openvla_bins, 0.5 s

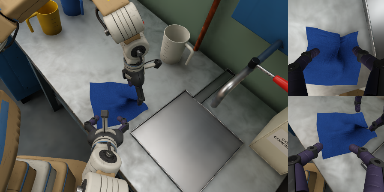R -111 72 681, -10 -34 93, 99 4 12, 53, tips 0 -35 146, 0 34 146. L -32 -12 765, -2 53 85, 38 79 -48, 68, tips 0 42 146, 0 -42 147. Camera 1490, 12 -53 -84

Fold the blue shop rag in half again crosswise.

128 128 128 128 128 128 107 128 128 128 128 128 128 129 133 133 134 147 147 138 128 128 128 128 128 128
